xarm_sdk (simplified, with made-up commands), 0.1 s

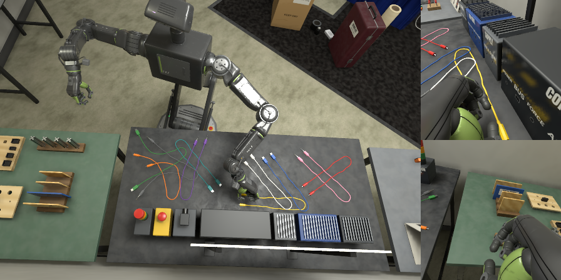R 361 -348 230, 4 38 -93, 100 -7 1, 4, tips 17 33 106, 18 61 108, 6 44 74, -10 40 66, -21 39 59. L 550 533 55, 54 10 -83, 19 -98 1, 10, tips 17 -29 106, 18 -65 108, 6 -44 74, -10 -40 66, -21 -39 60. Base. Camera 812 356 1258, -39 -7 -92, -30 95 6
right.set_servo_cartesian([360.8, -347.6, 230.5, 179.3, -22.3, 86.4])
right.set_gripper_position(35)
right.move_thumb(17.2, 33.3, 106.4)
right.move_index(18.1, 60.9, 107.9)
right.move_middle(6.3, 43.6, 74.1)
right.move_ring(-9.8, 40.1, 66.0)
right.move_little(-21.5, 39.2, 59.4)
left.set_servo_cartesian([550.1, 533.1, 55.2, 179.6, -33.4, 11.1])
left.set_gripper_position(87)
left.move_thumb(17.3, -29.4, 106.5)
left.move_index(17.8, -65.0, 107.8)
left.move_middle(6.4, -43.6, 74.0)
left.move_ring(-9.9, -39.8, 66.1)
left.move_little(-21.0, -38.7, 59.9)
base.move(0.0, 0.0, 0.0)

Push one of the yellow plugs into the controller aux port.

right.set_servo_cartesian([360.4, -347.5, 230.6, 179.3, -22.3, 86.4])
right.move_thumb(17.2, 33.2, 106.4)
right.move_index(18.0, 61.0, 108.0)
right.move_middle(6.2, 43.6, 74.0)
right.move_ring(-9.9, 40.3, 65.5)
right.move_little(-21.3, 39.2, 59.5)
left.set_servo_cartesian([559.5, 534.0, 48.2, 179.6, -32.7, 11.1])
left.set_gripper_position(61)
left.move_thumb(17.3, -32.4, 106.5)
left.move_index(17.8, -61.0, 107.8)
left.move_middle(6.4, -43.8, 73.4)
left.move_ring(-10.0, -39.9, 66.0)
left.move_little(-20.7, -38.6, 60.0)
base.move(0.0, 0.2, 0.0)
